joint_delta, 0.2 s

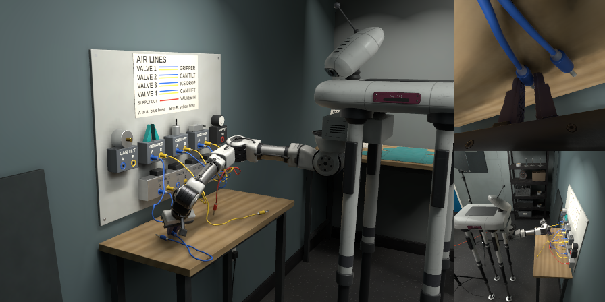R joints -4 95 -108 93 63 -97 129, 720 332 880, 55 -33 -76, 50 86 -1, 13. Torso joints 660. Base. Camera -270 1587 1491, 50 -84 -19, -86 -51 0

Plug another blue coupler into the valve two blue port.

R505501499508500499505512 B500500500
